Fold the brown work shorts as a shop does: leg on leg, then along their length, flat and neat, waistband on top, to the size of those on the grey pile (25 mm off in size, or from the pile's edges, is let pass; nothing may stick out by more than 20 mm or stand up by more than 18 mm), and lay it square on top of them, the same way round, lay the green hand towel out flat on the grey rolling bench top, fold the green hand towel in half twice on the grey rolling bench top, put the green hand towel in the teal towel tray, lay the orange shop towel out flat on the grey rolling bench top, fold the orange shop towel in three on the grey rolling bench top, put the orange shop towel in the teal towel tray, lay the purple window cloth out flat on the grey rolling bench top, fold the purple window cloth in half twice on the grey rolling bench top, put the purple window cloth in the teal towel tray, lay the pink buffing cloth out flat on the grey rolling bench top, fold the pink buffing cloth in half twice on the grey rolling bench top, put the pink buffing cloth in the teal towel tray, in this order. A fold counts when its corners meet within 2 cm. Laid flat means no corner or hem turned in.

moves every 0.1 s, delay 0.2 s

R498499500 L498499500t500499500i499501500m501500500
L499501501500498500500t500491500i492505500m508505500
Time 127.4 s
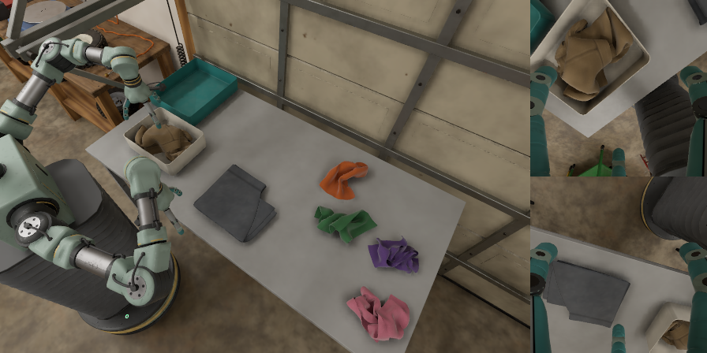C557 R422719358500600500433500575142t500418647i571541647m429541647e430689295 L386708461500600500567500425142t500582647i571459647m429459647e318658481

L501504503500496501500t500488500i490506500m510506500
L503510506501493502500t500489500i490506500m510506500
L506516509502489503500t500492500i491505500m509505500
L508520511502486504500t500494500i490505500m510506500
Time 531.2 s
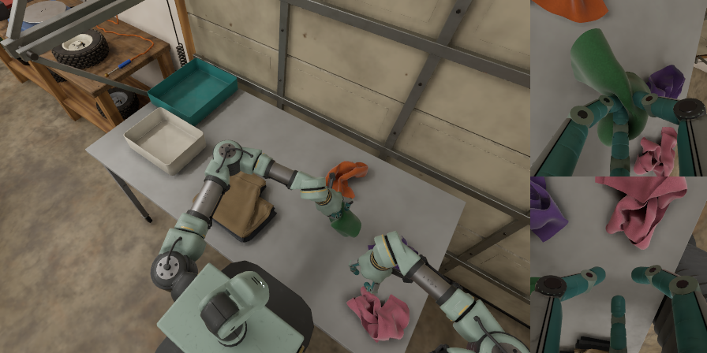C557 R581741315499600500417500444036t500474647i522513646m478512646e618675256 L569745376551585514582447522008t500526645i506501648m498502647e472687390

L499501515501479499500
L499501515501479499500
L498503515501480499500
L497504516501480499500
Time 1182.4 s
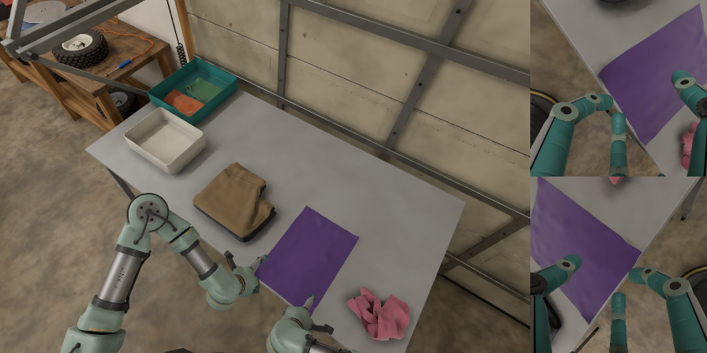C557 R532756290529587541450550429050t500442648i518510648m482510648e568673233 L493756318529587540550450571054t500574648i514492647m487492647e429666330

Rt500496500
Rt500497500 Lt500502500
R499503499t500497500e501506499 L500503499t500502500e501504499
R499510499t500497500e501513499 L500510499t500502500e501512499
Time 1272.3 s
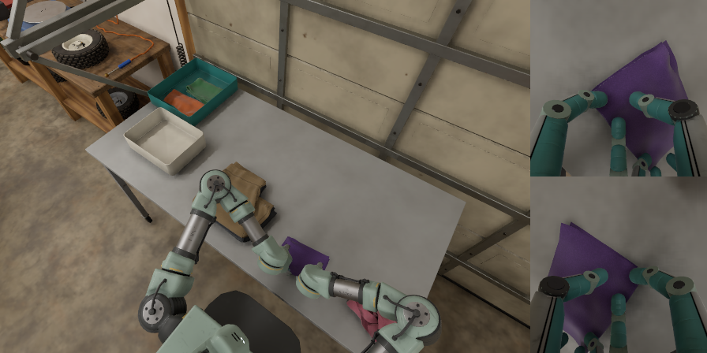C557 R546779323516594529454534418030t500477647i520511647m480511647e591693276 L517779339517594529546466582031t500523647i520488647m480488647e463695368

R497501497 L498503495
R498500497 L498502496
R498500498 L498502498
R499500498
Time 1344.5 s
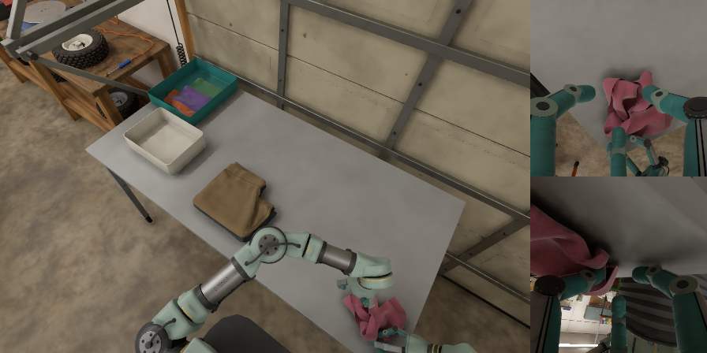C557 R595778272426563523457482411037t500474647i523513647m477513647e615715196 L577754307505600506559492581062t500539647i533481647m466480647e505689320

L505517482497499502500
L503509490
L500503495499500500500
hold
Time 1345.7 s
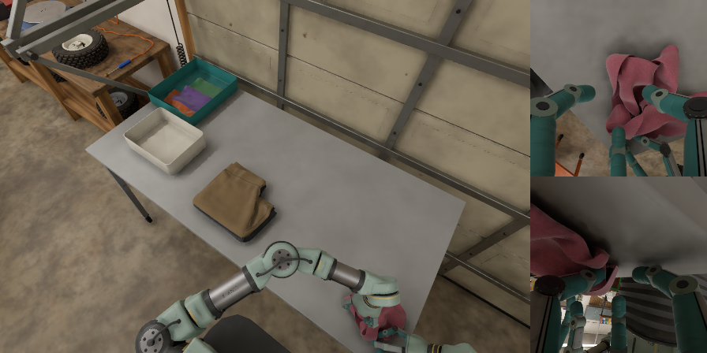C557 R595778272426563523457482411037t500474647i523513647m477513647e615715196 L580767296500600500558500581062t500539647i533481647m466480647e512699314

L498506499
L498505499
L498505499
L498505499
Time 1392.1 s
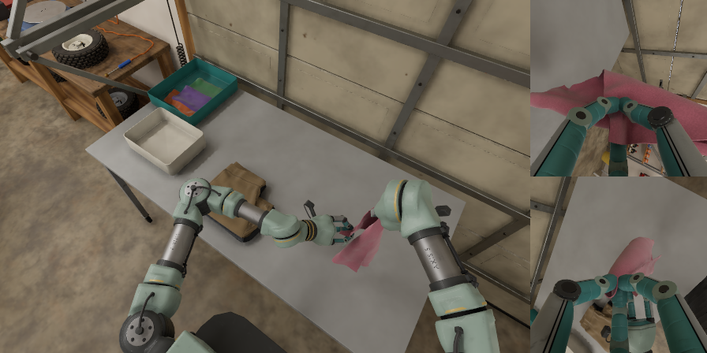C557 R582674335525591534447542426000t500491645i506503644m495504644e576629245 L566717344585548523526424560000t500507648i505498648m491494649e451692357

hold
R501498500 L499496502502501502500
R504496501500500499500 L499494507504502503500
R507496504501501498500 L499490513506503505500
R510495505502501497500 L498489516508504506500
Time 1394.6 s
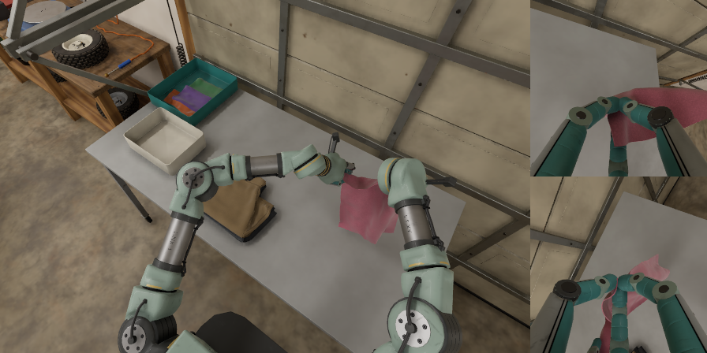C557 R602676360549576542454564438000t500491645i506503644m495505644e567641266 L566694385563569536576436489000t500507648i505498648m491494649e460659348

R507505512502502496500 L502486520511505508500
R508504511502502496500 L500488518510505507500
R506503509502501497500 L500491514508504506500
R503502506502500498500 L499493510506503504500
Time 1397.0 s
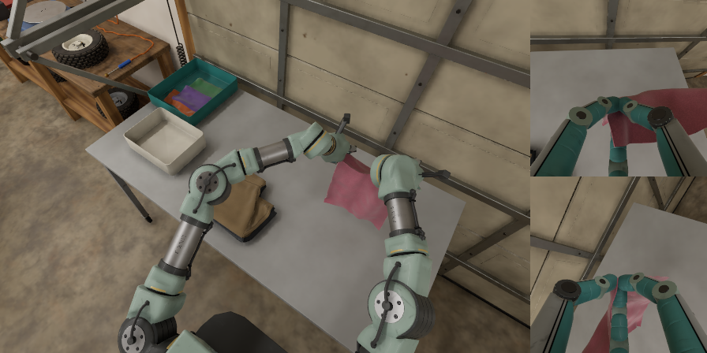C557 R606679368556571543458569441000t500491645i506503644m495504644e564648273 L566687398557570543582452469000t500507648i505498648m491494649e468657345

hold
hold
hold
hold
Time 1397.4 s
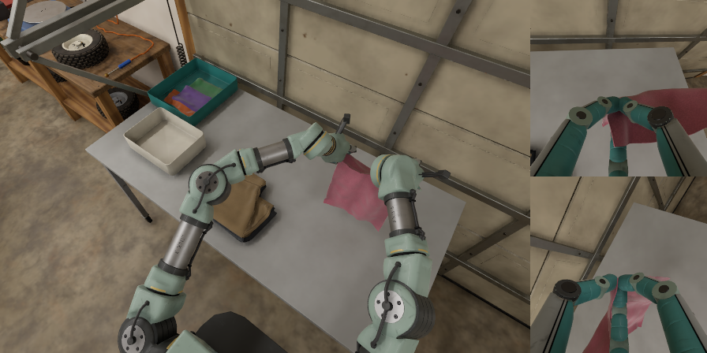C557 R606679368556571543458569441000t500491645i506503644m495504644e564648273 L566687398557570543582452469000t500507648i505498648m491494649e468657345

hold
hold
hold
hold
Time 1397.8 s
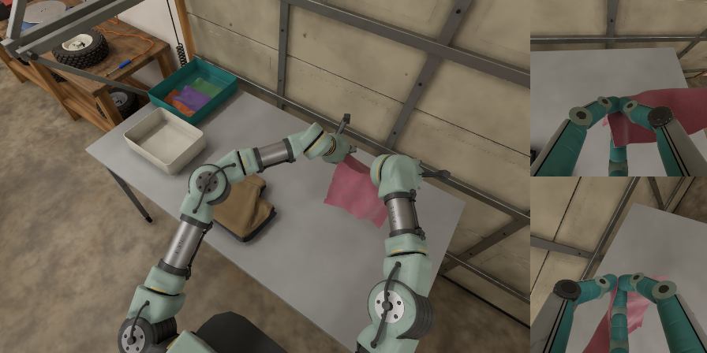C557 R606679368556571543458569441000t500491645i506503644m495504644e564648273 L566687398557570543582452469000t500507648i505498648m491494649e467657345

hold
hold
hold
hold
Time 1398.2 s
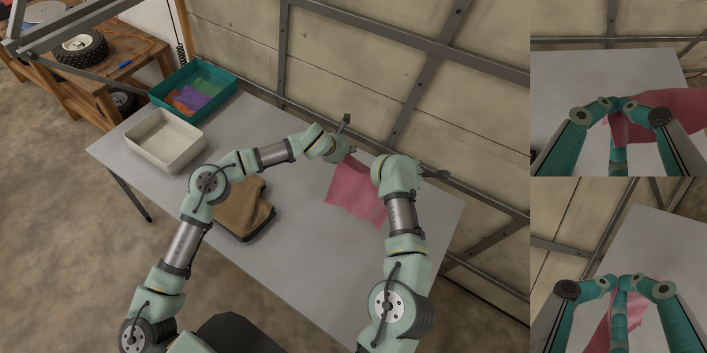C557 R606679368556571543458569441000t500491645i506503644m495504644e564648273 L566687398557570543582452469000t500507648i505498648m491494649e467657345

hold
hold
hold
hold
R500501499 L500500500501500500500
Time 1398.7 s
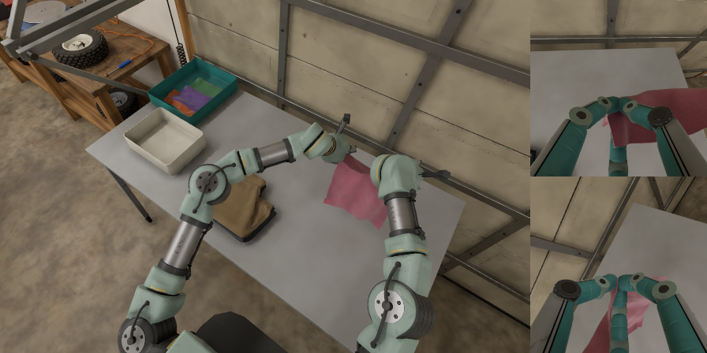C557 R606679368556571543458569441000t500491645i506503644m495504644e564648273 L566687398557570543582452469000t500507648i505498648m491494649e468657345

R502503500501500499500 L501502502
R504505502502500499500 L502505505502500499500
R507507504503499498500 L504508507503500498500
R509510505504499498500 L505510509503500497500
R510511506505499498500 L505511509503500497500
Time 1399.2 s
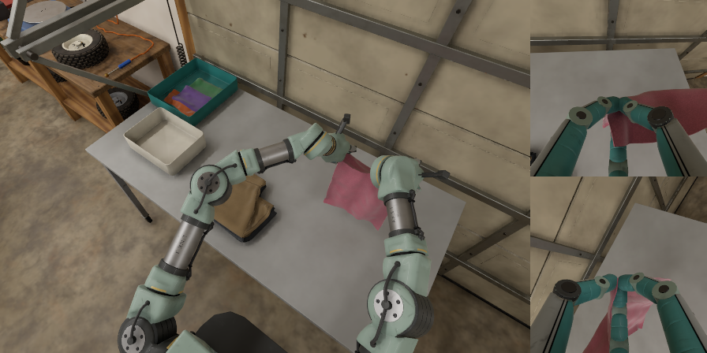C557 R608681370556569545459571442000t500491645i506503644m495504644e564650273 L567689400557569545582452468000t500507648i505498648m491494649e468659345

R510512506505499499500 L505511510503500497500
R510511506505499499500 L505511510504500498500
R509510506504499498500 L505510510504500498500
R509508505504499498500 L504509509503499498500
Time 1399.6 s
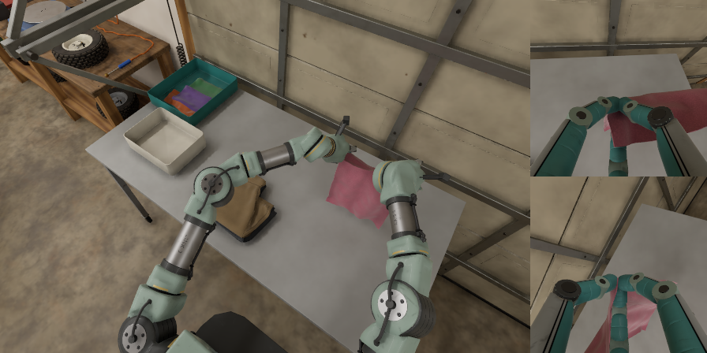C557 R612686373557566549461574446000t500491645i506503644m495504644e567653274 L569693404559565547580451466000t500507648i505498648m491494649e470663346

R506507504503499498500 L503507506503500498500
R504505502503499499500 L502505504502500498500
R501502500
hold
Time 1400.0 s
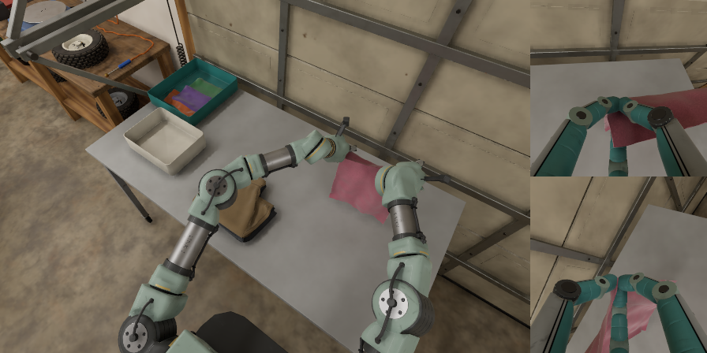C557 R614688376558563552463577448000t500491645i506503644m495504644e568656275 L570696408561563549580451465000t500507648i505498648m491494649e471666347

hold
R499499497
hold
hold
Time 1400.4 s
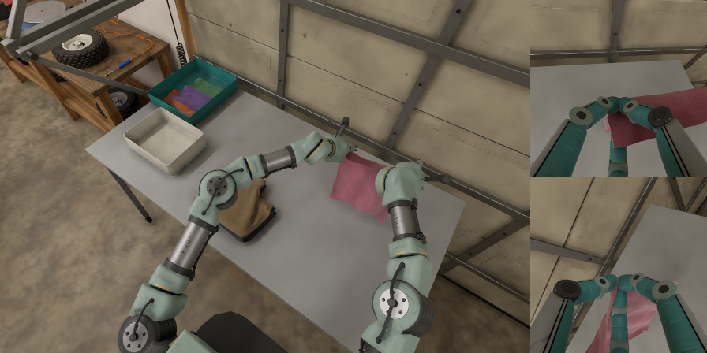C557 R615689376558562553463578449000t500491645i506503644m495504644e569657275 L571697408561562549579450465000t500507648i505498648m491494649e471667347

hold
hold
hold
hold
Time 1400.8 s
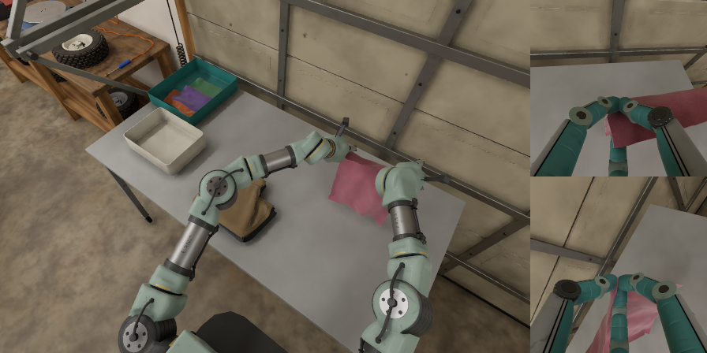C557 R615689376558562553463578449000t500491645i506503644m495504644e569657275 L571697408561562550579450465000t500507648i505498648m491494649e471667347

hold
hold
hold
hold
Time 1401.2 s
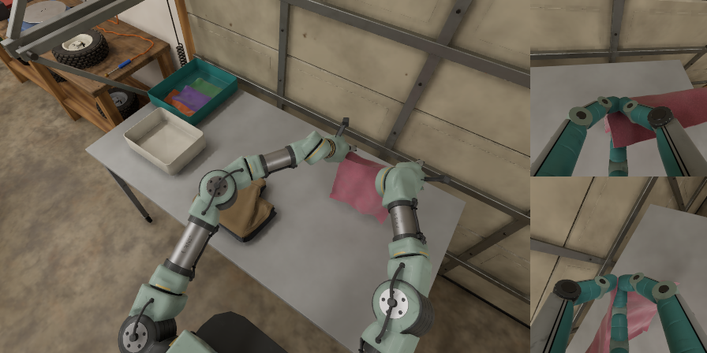C557 R615689376558562553463578449000t500491645i506503644m495504644e569657275 L571697408561562550579450465000t500507648i505498648m491494649e471667347

hold
hold
hold
hold
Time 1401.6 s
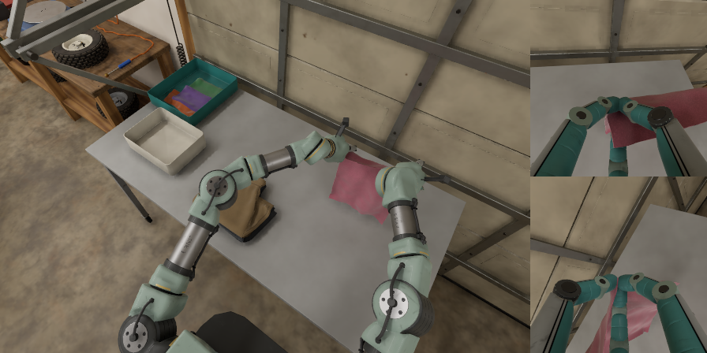C557 R615689376558562553463578449000t500491645i506503644m495504644e569657275 L571697408561562550579450465000t500507648i505498648m491494649e471667347

hold
hold
hold
R499502497 L499502498
R499506497 L498505499
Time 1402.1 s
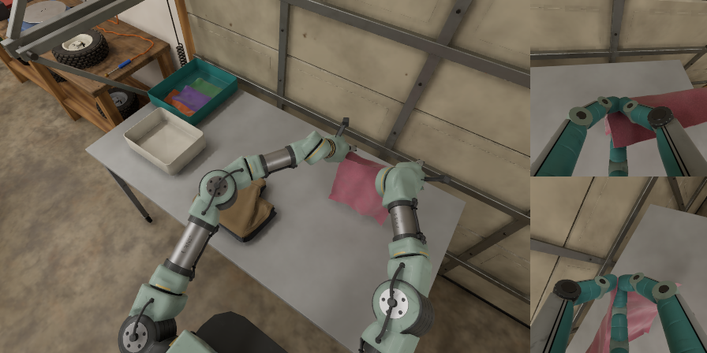C557 R615689376558562553463578449000t500491645i506503644m495504644e569657275 L571697408561562550579450465000t500507648i505498648m491494649e471667347

R499512496 L497511499500499500500
R498515495 L496514498
R495515491498500500500 L494514492499499501500
R491512486497500501500 L492511487498500502500
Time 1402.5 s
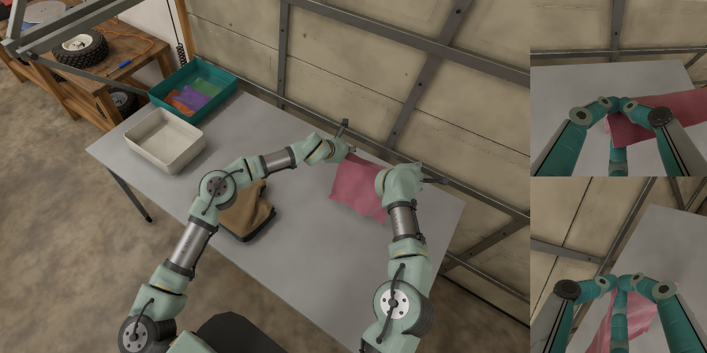C557 R615692376558562553463578449000t500491645i506503644m495504644e570657274 L570700409561562550579450465000t500507648i505498648m491494649e470668348

R487508482496501502500 L488507483497500502500
R486506480497501502500 L486506480497500502500
R486506481496501501500 L486506479497500502500
R487507481496502501500 L486507480497500502500
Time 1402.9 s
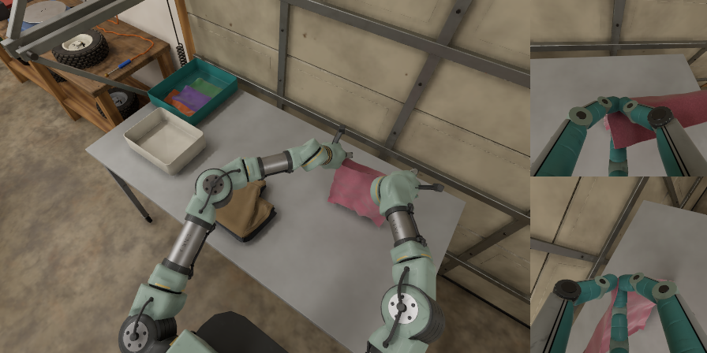C557 R612697372557565550462575446000t500491645i506503644m495504644e573654270 L567704405559564548580451467000t500507648i505498648m491494649e465667350

R487508483496502501500 L487509482497500503500
R488509483496502501500 L488510484497500503500
R488510484496502501500 L489509485497500502500
R488511483496502502500e503504499 L490509486497500502500
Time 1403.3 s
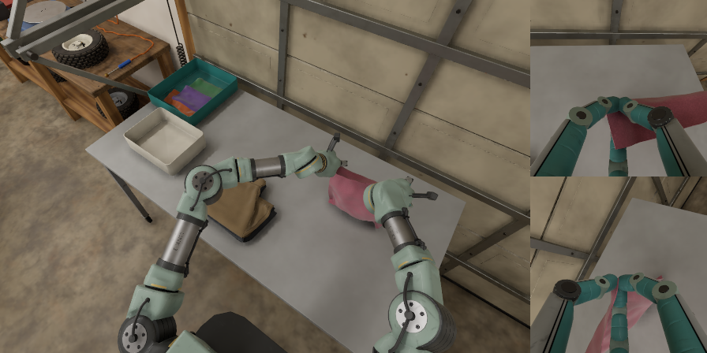C557 R607700366557568546460572444000t500491645i506503644m495504644e574650267 L563708398558568546582452469000t500507648i505499648m491494649e460666351

R488512484496501502500 L490511485497500502500e496500501
R489513485496501502500 L490512486497500503500
R491512487496501501500 L491512486497500502500
R492511488496501501500 L492512487497500502500
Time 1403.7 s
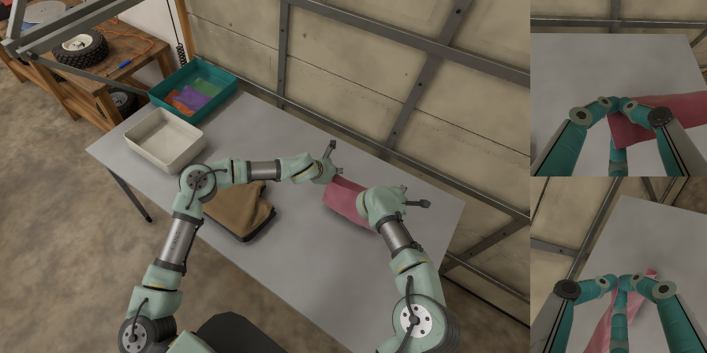C557 R603705360557571542458569441000t500491645i506503644m495504644e575649266 L559712393556571544583453471000t500507648i505499648m491494649e457665351

R493510490497501501500 L493511489
R494507492498501501500 L495507493498501501500
R496504494 L496503495499500501500
hold
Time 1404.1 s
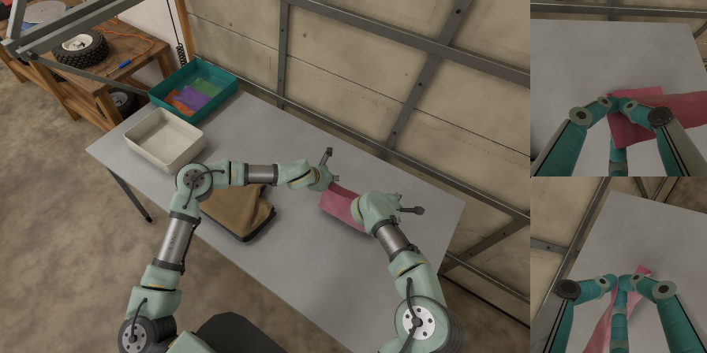C557 R601709357557573538456566439000t500491645i506503644m495504644e575649265 L557716390554573541584453472000t500507648i505499648m491494649e455665352

hold
hold
L500499499
hold
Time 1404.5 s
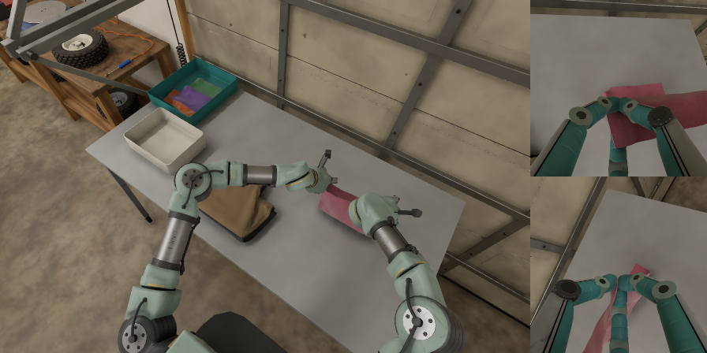C557 R600710356557574537456565438000t500491645i506503644m495504644e575649265 L556717389554574541584454472000t500507648i505499648m491494649e455666352

R500499500
R500498500
hold
hold
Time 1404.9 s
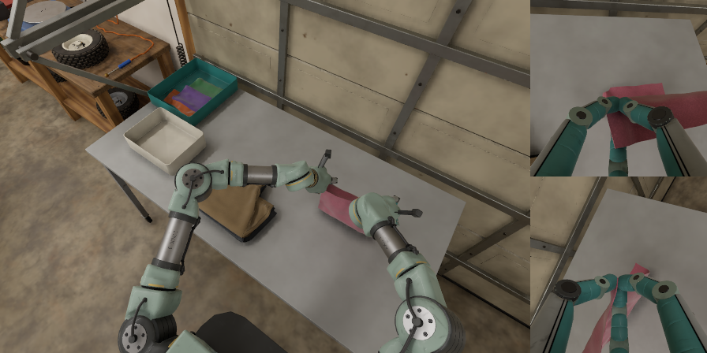C557 R600710356557574537456565438000t500491645i506503644m495504644e575649265 L556717389554574541584454472000t500507648i505499648m491494649e455666352

hold
hold
hold
hold
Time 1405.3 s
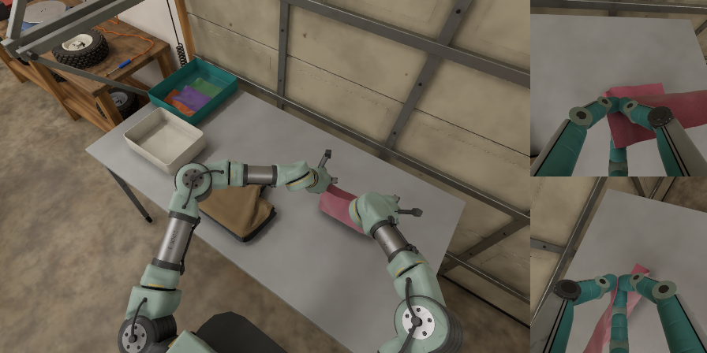C557 R600710356557574537456565438000t500491645i506503644m495504644e575649266 L556717389554574541584454472000t500507648i505499648m491494649e455666352

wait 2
R500498497 L499497498
R499498496 L498495497
R499497495 L498492496500501500500
R499497494 L497490495
R499497494 L496489495
R498497494 L496488495499500500500
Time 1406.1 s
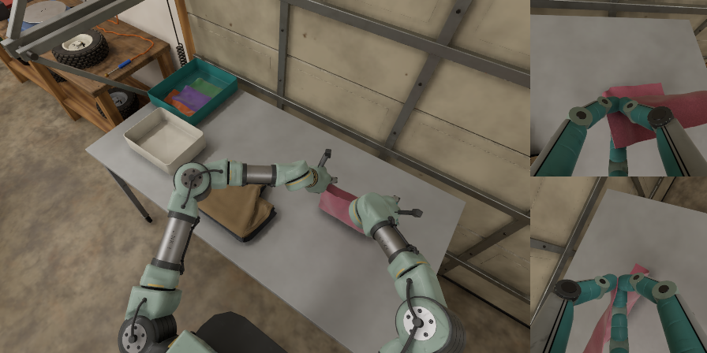C557 R600709355557574537456565438000t500491645i506503644m495504644e575648265 L555716388554574540584454472000t500507648i505499648m491494649e454665352

R497497494 L497488495
R497497494 L497488494499500501500
R498498494499500500500 L497489494
R498498494 L497489494
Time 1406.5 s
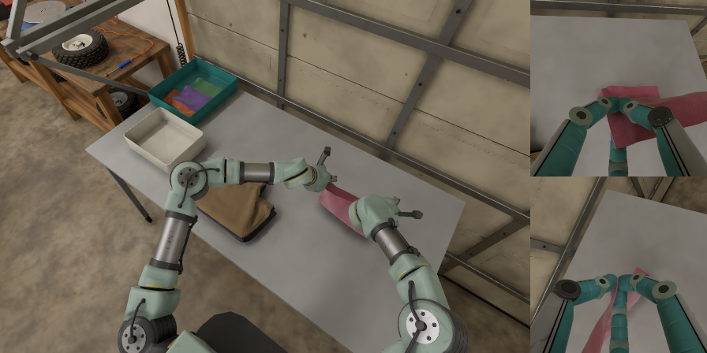C557 R599709354557574537456565438000t500491645i506503644m495504644e576647264 L554712387554574540584454472000t500507648i505499648m491494649e453662351

L498491495
R498498496 L498493496
hold
hold
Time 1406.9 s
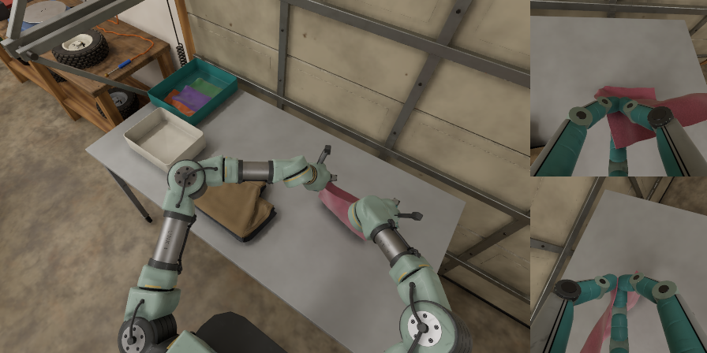C557 R599709353557574537456565438000t500491645i506503644m495504644e576646263 L553709386553575539584454472000t500507648i505499648m491494649e452661351

hold
hold
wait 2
R499499498 L499498498
R498499497 L499496498
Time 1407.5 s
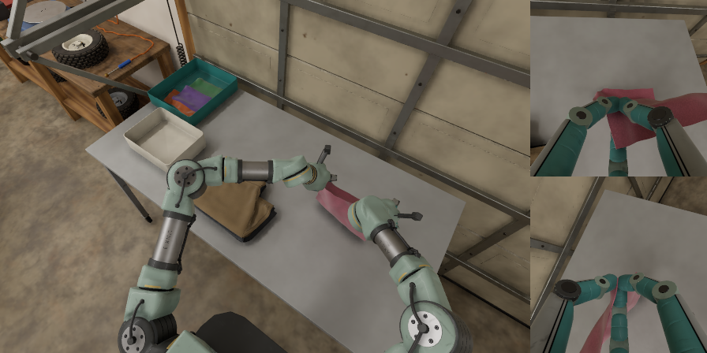C557 R598709352557574537456565438000t500491645i506503644m495504644e576646263 L553709385553575539584454472000t500507648i505499648m491494649e452660351

L499495497
R498499497500500501500 L498494496
R497498497 L498494496
R497498497 L498493496
R497498497 L498493495499500500500
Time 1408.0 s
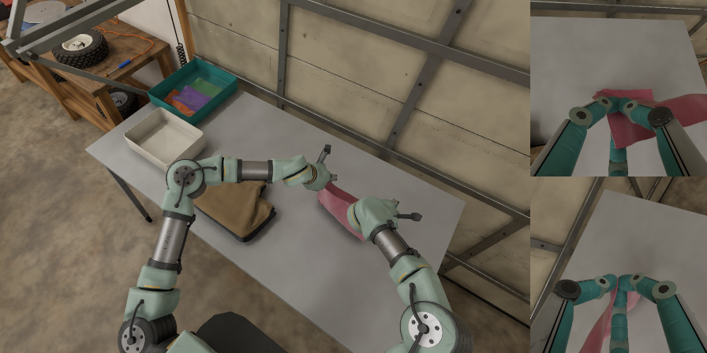C557 R598709352556574536455564438000t500491645i506503644m495504644e576646262 L553708385553575539584454472000t500507648i505499648m491494649e451659351

R497499497 L498493495
L498494496
L499496497
hold
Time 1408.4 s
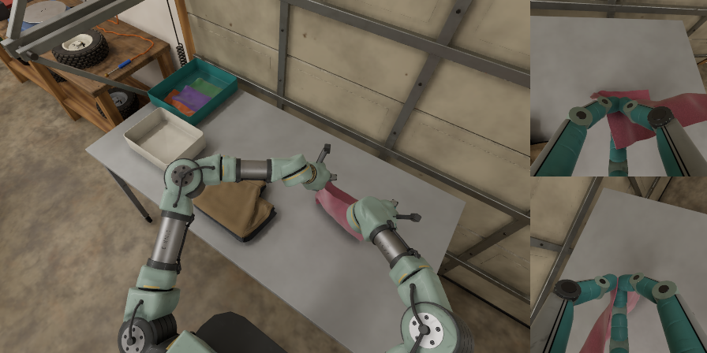C557 R597709351556574536455564438000t500491645i506503644m495504644e576646262 L552706384553575539584454473000t500507648i505499648m491494649e451658350

hold
L500498498
hold
hold
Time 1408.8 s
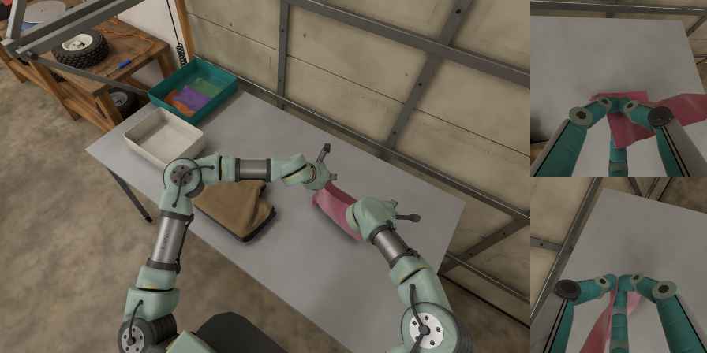C557 R597709351556574536455564438000t500491645i506503644m495504644e576646262 L552705384553575539584454473000t500507648i505499648m491494649e451658350

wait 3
R499500498 L499503498
R499502497500500501500 L498507497
R498505495 L497512496499500501500
R497507493499500501500 L497515496
